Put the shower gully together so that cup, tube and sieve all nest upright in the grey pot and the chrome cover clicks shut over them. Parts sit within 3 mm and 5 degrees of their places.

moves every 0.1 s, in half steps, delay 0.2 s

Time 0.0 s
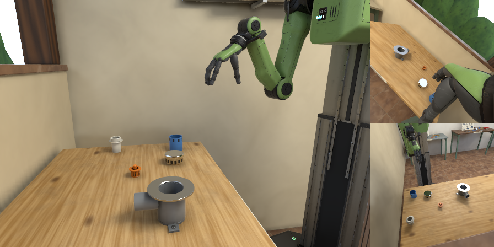C514 R534516469500600500407500463096t515488623i521606624m504606625r487607622e596525498

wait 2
Ri501500500r500489501
Ri502500500m501500500r500458494
Ri502500500m502500500r502437467
Rr503451448
Rr502479458
Rr501497480
Rr500499493
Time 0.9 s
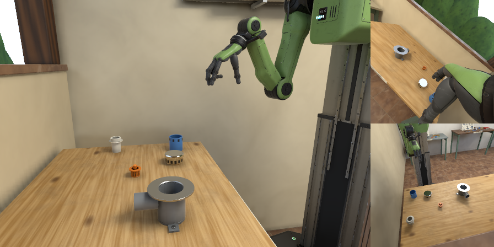C514 R534516469500600500407500463096t515488623i523605624m506606625r490540580e596525498

Rr500500495
R500506500
R500520500e502518501
R500536500e500536500
R500548500e502546501
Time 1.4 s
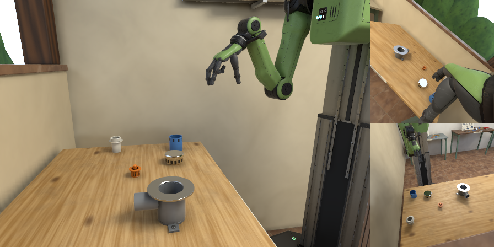C514 R534517469500600500407500463096t515488623i523606624m506606625r490540566e597526498

R500548500e503544502
R500542500e500542500
R500528500e490538497
hold
hold
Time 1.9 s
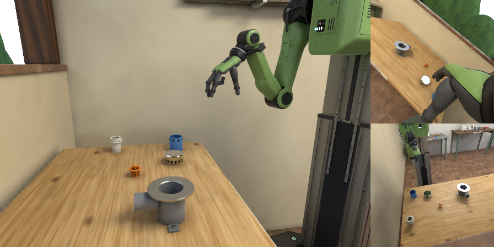C514 R534528469500600500407500463096t515488623i523606624m506606625r490540566e596537498

hold
hold
hold
R484514507500508500500t500505501i500491501m500494500
R463530516500516500500t500512501i500485501m500488500
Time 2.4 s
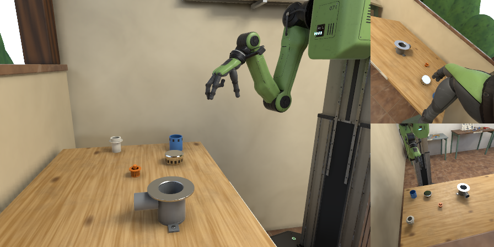C514 R534529469500600500407500463096t515488623i523606624m506606625r490540566e596538498

R435548525500524500500t500512501i501487500m500488500
R415562532500528500500t500508500i501496500m500490500
R401568536500528500500t500505500i500498500
R398570534502526501500i500497500m500499500
R396572533501524503500t500508501i500495500m500498500r500500498
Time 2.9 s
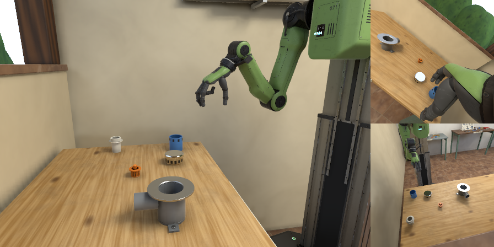C514 R520540475501600500402501480075t515501624i524591625m506592625r490540566e591537509

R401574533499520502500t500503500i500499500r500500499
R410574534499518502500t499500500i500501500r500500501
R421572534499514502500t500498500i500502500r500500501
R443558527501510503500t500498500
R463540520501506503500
